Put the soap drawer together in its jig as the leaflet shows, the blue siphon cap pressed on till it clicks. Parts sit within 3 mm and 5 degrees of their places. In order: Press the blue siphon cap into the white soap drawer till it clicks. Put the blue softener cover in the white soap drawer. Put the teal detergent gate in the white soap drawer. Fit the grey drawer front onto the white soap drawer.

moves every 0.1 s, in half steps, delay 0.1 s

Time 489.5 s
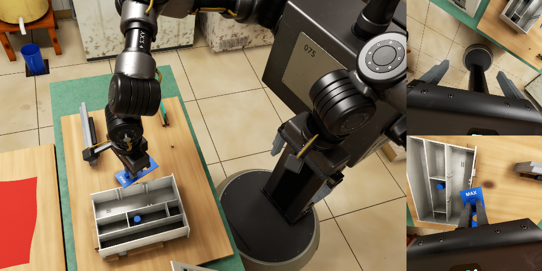C555 R474699356500600500441500581010e480610415 L558646333500600500444500583110e603570288

R527514424500536500500e539522425
R526520427500534500500e544518427
R525524432498532501500e544518431
R518522446498526501500e534522447
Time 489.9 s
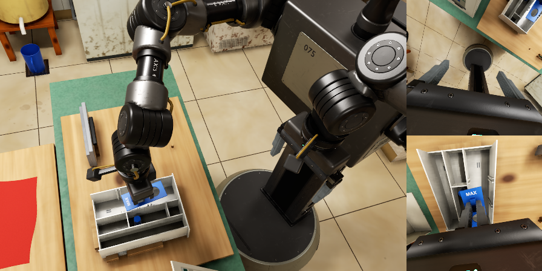C555 R479703342500600500463500593010e489614400 L558646333500600500444500583110e604570288

R514520464498518501500
R505512484
R502504495500502500500
hold
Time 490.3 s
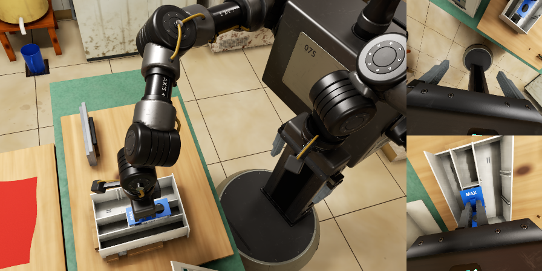C555 R481705337500600500470500595010e492617395 L558646333500600500444500583110e603570288

hold
hold
R498506501500502500500
R496512502
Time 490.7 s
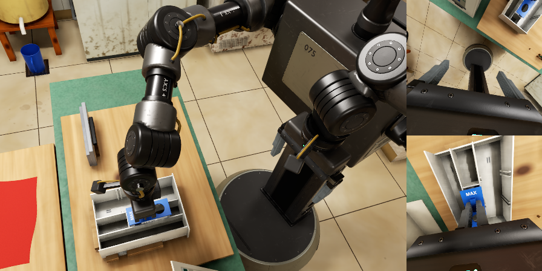C555 R481706336500600500471500596010e492618395 L558646333500600500444500583110e603570288

R496514502
R498514501
R500512500
R502512499
